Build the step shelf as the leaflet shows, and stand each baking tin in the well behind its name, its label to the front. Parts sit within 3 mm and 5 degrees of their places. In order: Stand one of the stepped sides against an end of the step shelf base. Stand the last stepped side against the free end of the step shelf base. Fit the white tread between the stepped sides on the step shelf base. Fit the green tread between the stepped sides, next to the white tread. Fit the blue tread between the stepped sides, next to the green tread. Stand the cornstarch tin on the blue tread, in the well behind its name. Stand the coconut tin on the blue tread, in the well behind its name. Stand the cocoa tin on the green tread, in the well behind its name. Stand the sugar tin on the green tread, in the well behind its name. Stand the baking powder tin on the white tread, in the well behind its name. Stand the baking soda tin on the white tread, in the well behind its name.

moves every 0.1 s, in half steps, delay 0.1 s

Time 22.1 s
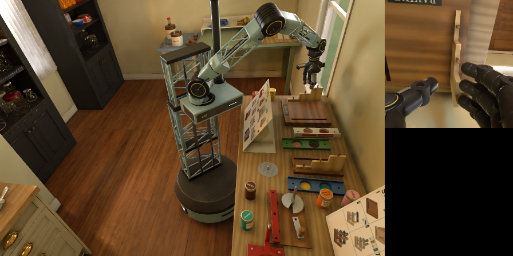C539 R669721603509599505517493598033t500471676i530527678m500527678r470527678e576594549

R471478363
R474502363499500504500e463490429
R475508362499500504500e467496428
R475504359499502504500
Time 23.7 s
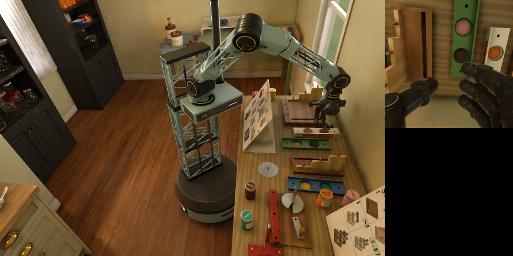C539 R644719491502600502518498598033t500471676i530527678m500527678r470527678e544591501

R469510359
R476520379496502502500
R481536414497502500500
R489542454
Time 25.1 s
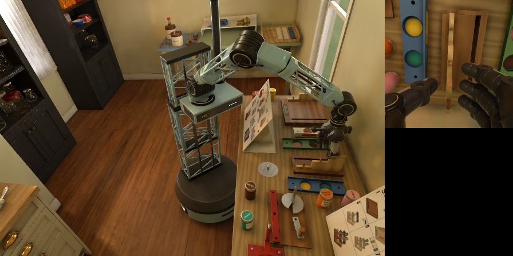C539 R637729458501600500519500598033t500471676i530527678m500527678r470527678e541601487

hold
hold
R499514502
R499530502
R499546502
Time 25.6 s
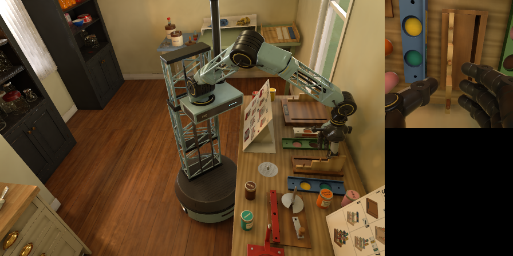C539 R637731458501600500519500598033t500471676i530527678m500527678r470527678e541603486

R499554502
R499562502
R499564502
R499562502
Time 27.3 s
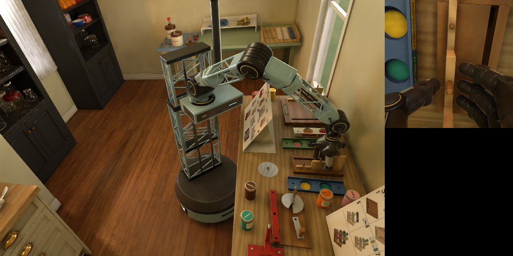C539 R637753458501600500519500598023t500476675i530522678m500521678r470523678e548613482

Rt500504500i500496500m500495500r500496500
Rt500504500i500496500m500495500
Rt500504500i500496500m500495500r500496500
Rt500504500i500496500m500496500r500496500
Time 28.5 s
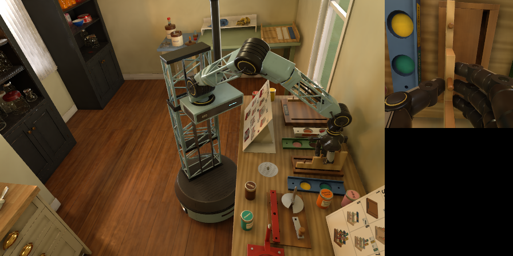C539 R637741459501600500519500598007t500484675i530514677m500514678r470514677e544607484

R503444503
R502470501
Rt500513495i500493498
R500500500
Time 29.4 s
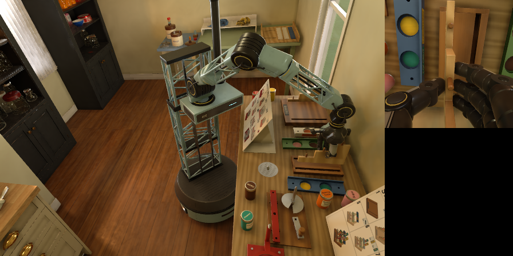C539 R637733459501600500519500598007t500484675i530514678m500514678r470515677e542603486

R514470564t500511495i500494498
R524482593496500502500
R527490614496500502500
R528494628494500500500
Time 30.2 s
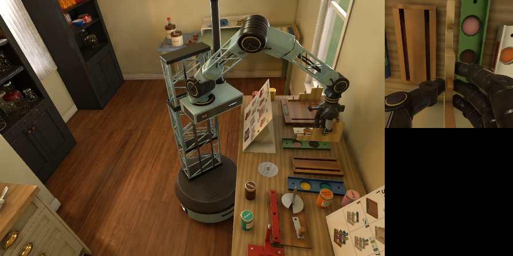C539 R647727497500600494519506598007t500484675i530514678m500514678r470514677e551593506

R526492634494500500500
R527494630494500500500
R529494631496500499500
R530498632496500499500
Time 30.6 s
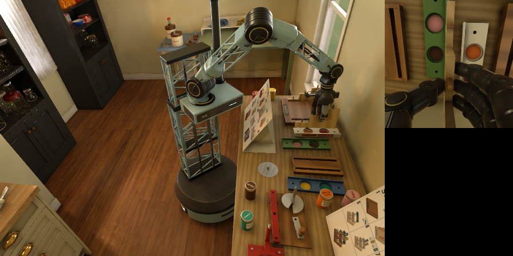C539 R653726527499599490519510598007t500484675i530514678m500514678r470514677e561590523

R529500631494500500500
R526514621
R525538607497500500500
R518560578497500500500e556538536
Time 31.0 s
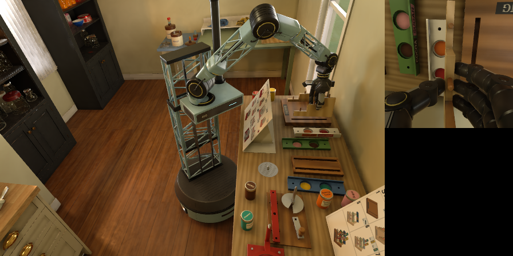C539 R659728553499599487520513597007t500484675i530514678m500514678r470514677e571593536

R513570547497500500500e549540523
R506562521e536534510
R501544508e522524505
R500522503e510512501
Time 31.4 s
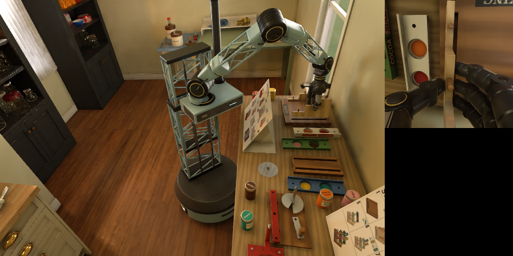C539 R662741561498599485520515597007t500484675i530514678m500514678r470514677e579600539

R500508503
hold
hold
hold
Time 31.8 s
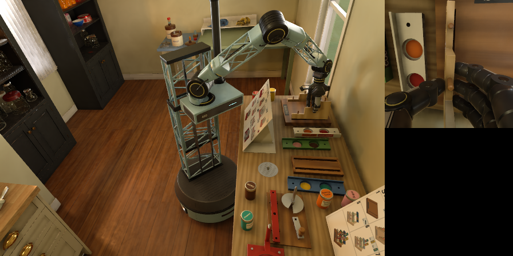C539 R662743562498599485520515597007t500484675i530514678m500514678r470514677e580601539

R500504503
R502508504500500503500
R502510504
R503508503
R500506503
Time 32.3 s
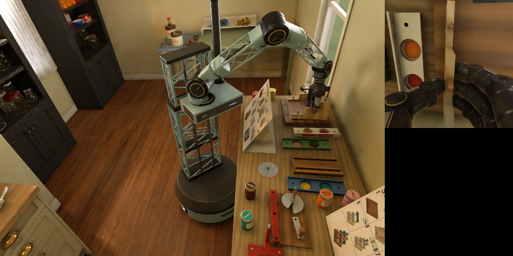C539 R662745563497599485519515597007t500484675i530514678m500514678r470514677e581603539

R500504506
R502504504
R502504504
R503504500504502498500
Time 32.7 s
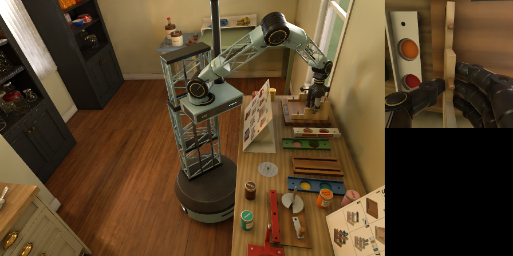C539 R663745563497599485519515597007t500484675i530514678m500514678r470514677e582603540

R503504497510502498500
R503502487517500499500
R504502480521500497500
R506506477521500497500t500511496i500492497m500490496
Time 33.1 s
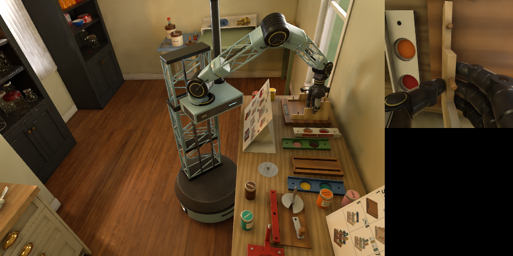C539 R663746563498600493520508598007t500484674i530514678m500514678r470515677e580604533

R508508478518500497500
R510510485514500499500
R508512491
R501514498503502497500
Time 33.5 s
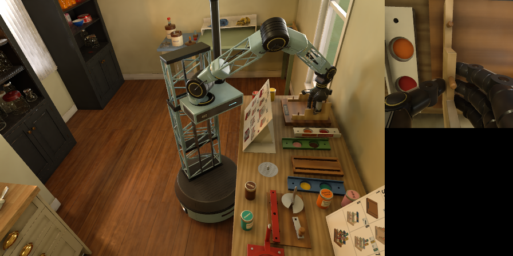C539 R663746560500600504520497598007t500484675i530514678m500514678r470515677e578606525

R497518500501500493500
R494520500499500492500
R493520499500500494500
R493518499500500497500
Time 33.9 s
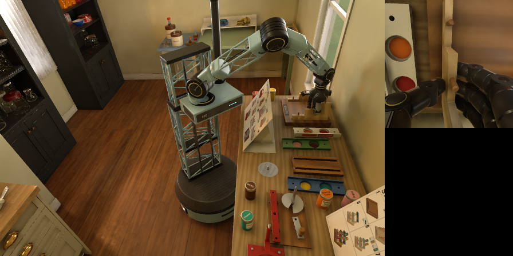C539 R663747560504600504520496598007t500484674i530514678m500514678r470515677e577604525

hold
hold
hold
R497504500500500500500
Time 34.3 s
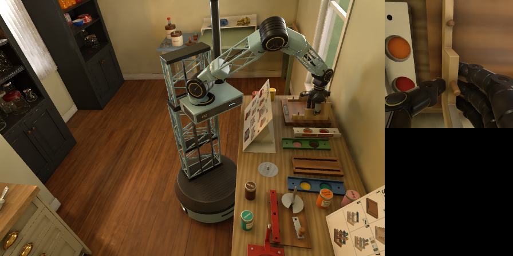C539 R663748561506600504520495598007t500484674i530514678m500514678r470515677e577604526

R497494500
R498488499
R498484499
R497484503495500506500
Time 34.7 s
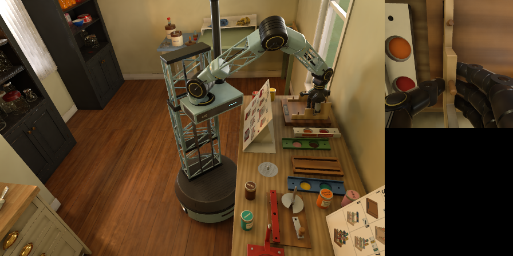C539 R663746560506600504520495598007t500484675i530513678m500514678r470515677e576603526

R496488507490500512500
R498494509491500511500
R499498504
Ri500494497
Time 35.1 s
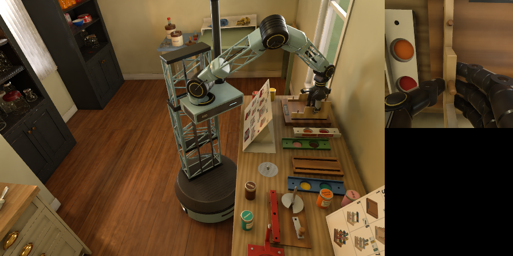C539 R662745562500600499520501598007t500483675i530513678m500514678r470515677e578603529

hold
hold
hold
hold
R498500499
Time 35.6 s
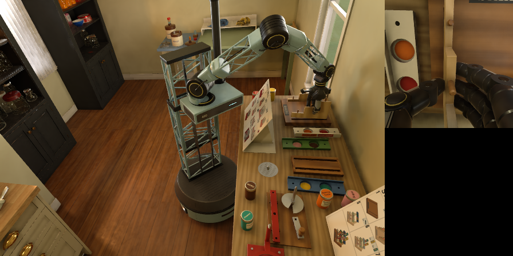C539 R662745562500600499520501598007t500484675i530513677m500514678r470515677e578603530

hold
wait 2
R500500500497500500500
R499500502494500500500
R500498503492500501500
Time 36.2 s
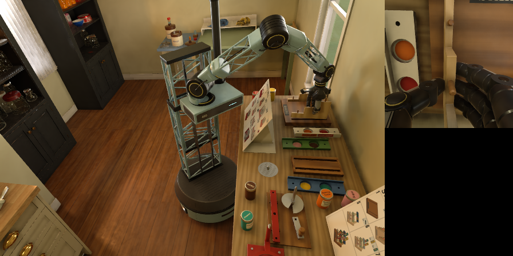C539 R662745561500600498520502598007t500484675i530513677m500514678r470515677e578603530

R500496503490500499500
R502498501490500499500
hold
R500504500
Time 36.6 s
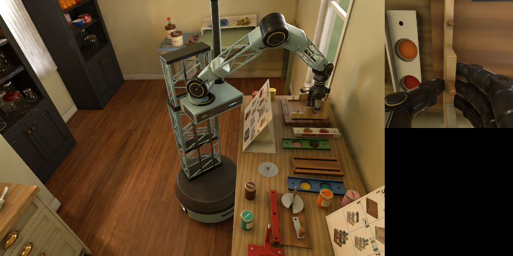C539 R662745562499600492520508598007t500484675i530513677m500514678r470515677e579602535

R500510497497500500500
R500512500
R500508503
R500504503
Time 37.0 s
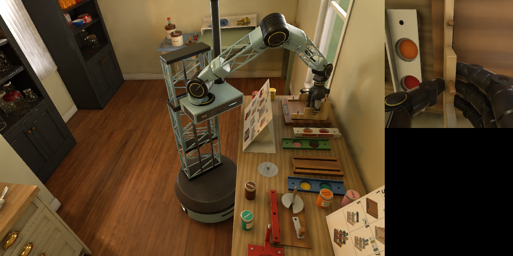C539 R662747562499600490520510598007t500484675i530513677m500514678r470515677e580603536

R502502504
R504502508
R504504508
R502504504506500500500
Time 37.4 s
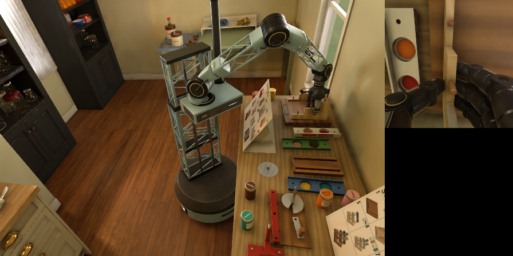C539 R663748563499599490520510598007t500484675i530513677m500514678r470514677e581604537

R501502498510500498500
R501500490518500497500
R502502486521500497500
R503504481521500497500i500495499m500490496r500493497
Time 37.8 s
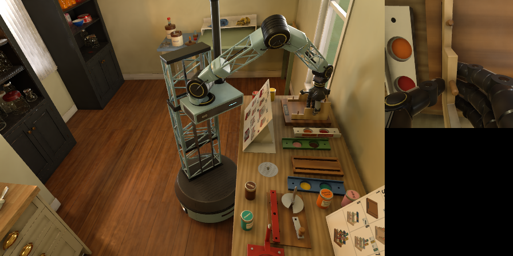C539 R663748563500600496520504598007t500484675i530513677m500514678r470515678e580605532

R503504484518500497500
R502504488513500497500
R502504491507500498500
R500508497504500495500
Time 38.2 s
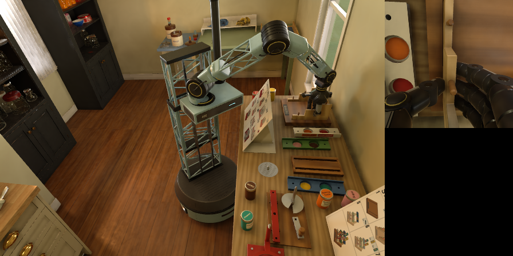C539 R664749560502600508519491598007t500483675i530513678m500513678r470515678e578608521

R497508500501500493500
R494508500499500492500
R494508500498500493500
R494508500
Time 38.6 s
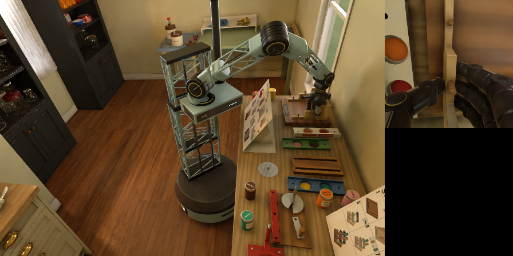C539 R663751560506599509519490598007t500483675i530513678m500513678r470514677e577607521

R496506499
hold
hold
hold
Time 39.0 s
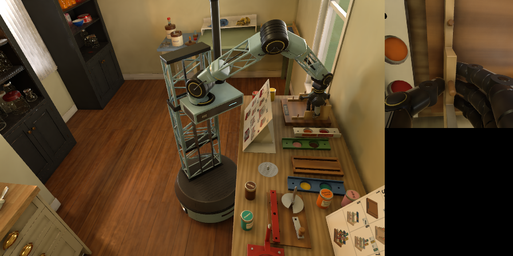C539 R663751560508599509519490598007t500484675i530513678m500513678r470514677e576606521

Rt500505498i500498499m500495498r500497499
Rt500499500i500499500m500499500r500499500
R497504500i500501500m500501500r500501500
R497502500
Rt500499500i500502500m500501500r500501500
R500498500m500501500r500501500
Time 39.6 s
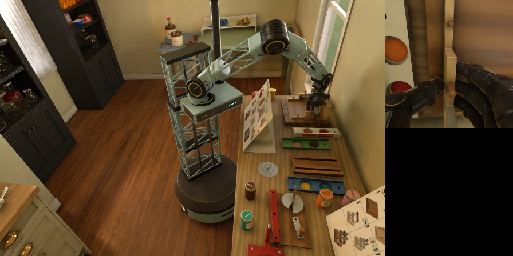C539 R662751560507599509519490598010t500482675i530514678m500515678r470516678e576606522

R500496500t500495500i500505500m500505500r500505500
Rt500490500i500510500m500511500r500509500
R500496500t500488500i500513500m500513500r500512500
R499494502t500487500i500513500m500513500r500513500
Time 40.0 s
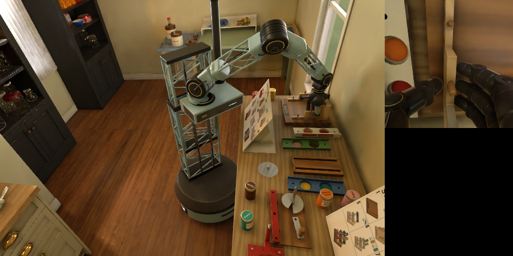C539 R662751560507599509519490598027t500474675i530523678m500524678r470523678e576606522

R499486502t500487500i500513500m500512500r500513500
R499474502t500487500i500512500m500512499r500513500
R503450500t500487500i500512500m500512500r500512500
R503424497t500487500i500512500m500512500r500512500
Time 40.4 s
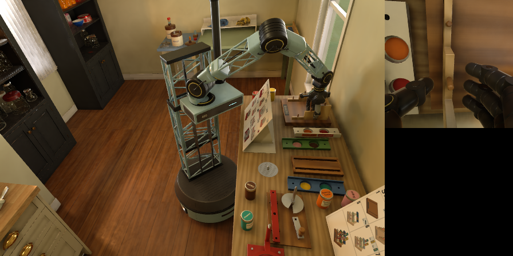C539 R663746560507599509519490598055t500460676i530537678m500538678r470538678e574603522

R502392488497500500500t500487500i500512500m500512500r500512500
R496374473496500502500t500489500i500511500m500511500r500511500
R492388444496498505500r500507500
R487424416494498508500
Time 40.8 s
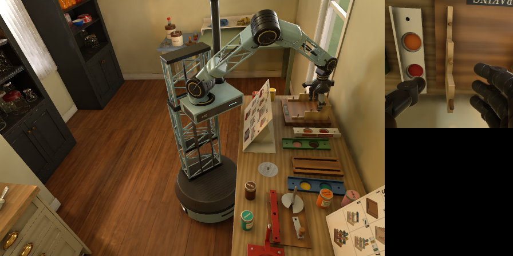C539 R662723555507600506518493598080t500448676i530550678m500551678r470551678e563592522

R487486398492498509500
R487540400494500508500
R489592426495500506500e528546461
R494614454495500506500
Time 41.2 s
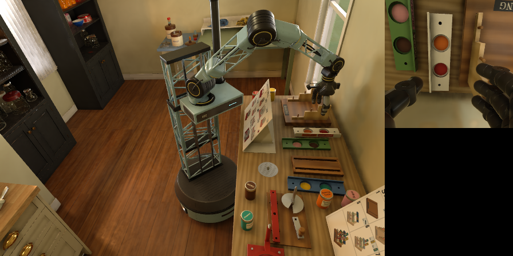C539 R660728536502600502518497598083t500446676i530551678m500552678r470552678e563596515

R495614481
R496596492497498500500
R495566496
R495540496498500499500
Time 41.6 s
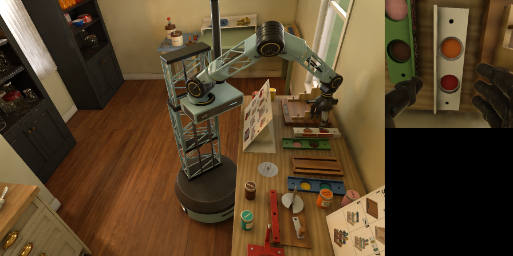C539 R659747533500600501517499599083t500446676i530551678m500552678r470552678e571605512

R497518500
R499506502
hold
hold
hold
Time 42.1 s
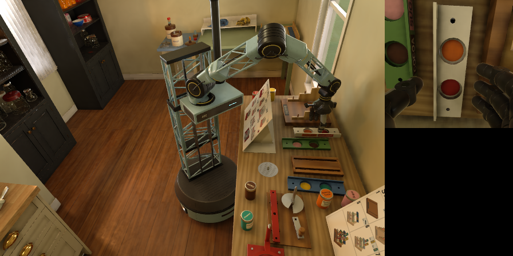C539 R659750533500600500517500598083t500446676i530551678m500552678r470552678e572606513

R500514500
R501528498
R500544497
R500550497
R498550499
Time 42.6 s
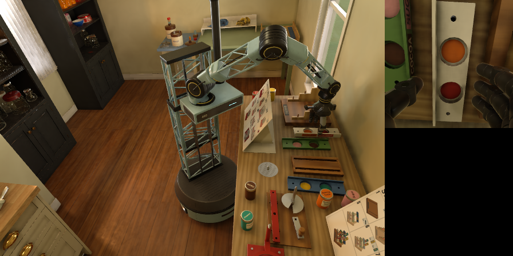C539 R659756533500600500517500598083t500446676i530551678m500552678r470552678e575611512

R500544500
R501532498
R501522498
R501512498
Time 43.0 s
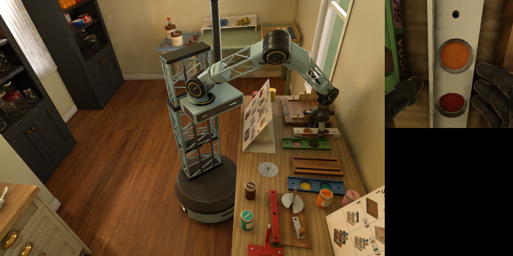C539 R659764532500600500517500598083t500446676i530551678m500552678r470552678e578615512

Ri500501500
hold
hold
Rt500504500i500497500m500497500r500496500
R499504502t500507500i500493500m500493500r500493500
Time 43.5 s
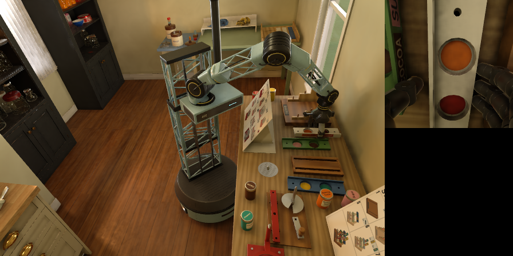C539 R659765532500600501517499598083t500446676i530551678m500552678r470552678e578615511

Rt500511500i500490500m500490500r500490500
Rt500512500i500488500m500488500r500501500
Rt500512500i500488500m500488500r500503500
R498506499t500506499i500498500m500498500r500497500
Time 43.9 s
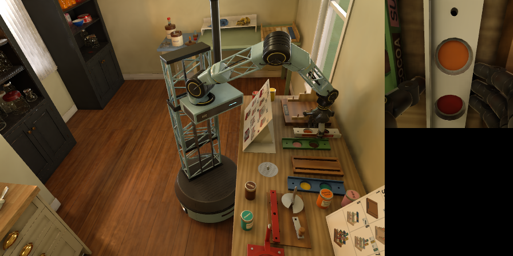C539 R659765533500600501517499598067t500454676i530544678m500544678r470546678e578615512

Rt500515497i500494499m500494499r500489499
Rt500523494i500490498m500490498r500484498
Rt500522495i500489498m500489498r500489498
R500504500t500524495i500485498m500485498r500486498
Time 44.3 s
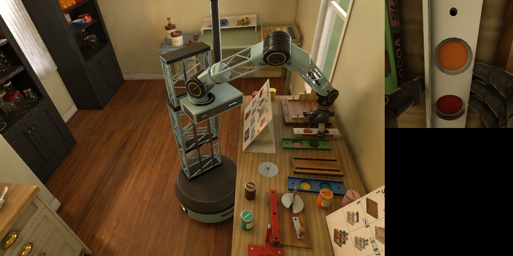C539 R659765532500600501517499598065t500456675i530544678m500544678r470544678e578615511

R497500500t500524495
R497492500
R498476499
R501458498
R502442501
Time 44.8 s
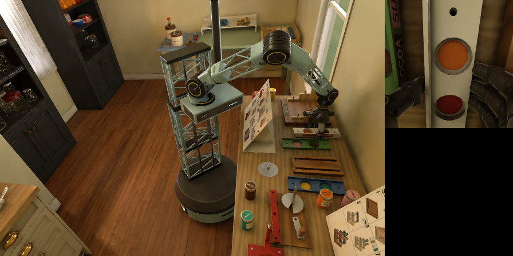C539 R659763532500600501517499598064t500456675i530543678m500543678r470543678e577614512

R500434503
R500438500
R498452499
R498474499
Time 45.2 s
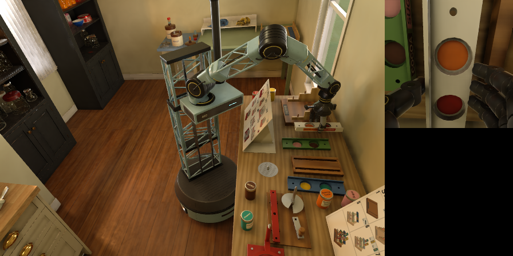C539 R659750533501600500517500598064t500456675i530543678m500543678r470543678e571606513

R500490500
R500498500
hold
hold
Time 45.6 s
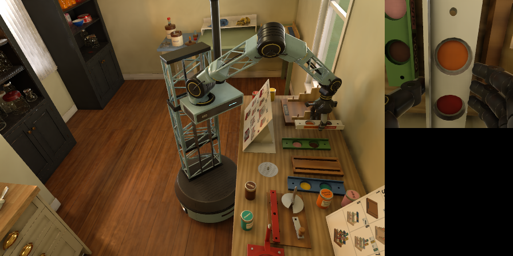C539 R659748532500600500517500598064t500456675i530543678m500543678r470543678e571605513

R497478503500504500500
R496454507500510500500
R493422518500522497500
R486406532500534497500
